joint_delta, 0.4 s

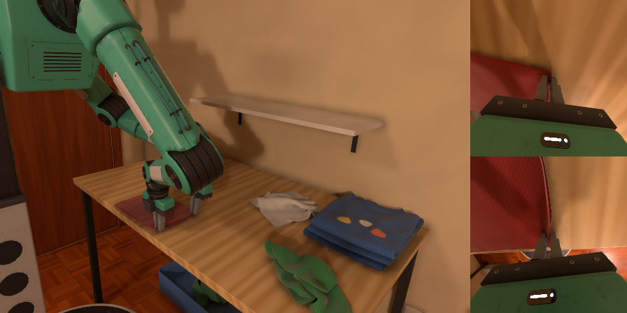R joints 14 39 -77 105 21 -65 69, 286 -144 18, 6 9 -99, 5 -99 -9, 9. L joints 35 -13 -79 47 34 -78 67, 441 -140 20, -5 12 -99, 4 -99 -12, 8. Torso joints 879. Base. Camera -232 -953 584, 70 64 -32, 69 -73 4

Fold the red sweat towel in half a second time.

R499499500493501508498496 L500497500491501504497497 T499 B500500500
